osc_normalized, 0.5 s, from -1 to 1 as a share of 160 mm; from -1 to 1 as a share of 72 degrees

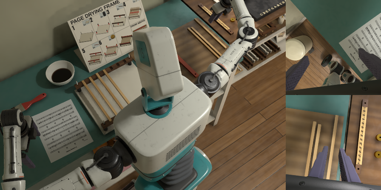R 422 -748 129, 34 -5 -94, -13 -99 0, 28. L 353 405 213, 0 0 -100, 77 -64 0, 128. Base. Camera -356 416 1438, 42 -35 -84, -66 -75 -2

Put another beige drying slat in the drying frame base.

[-0.001, 0.002, -0.270, 0.000, 0.000, 0.000, 0.56, 0.000, 0.000, 0.000, 0.000, 0.000, 0.000, -1.00, 0.000, 0.000, 0.000]
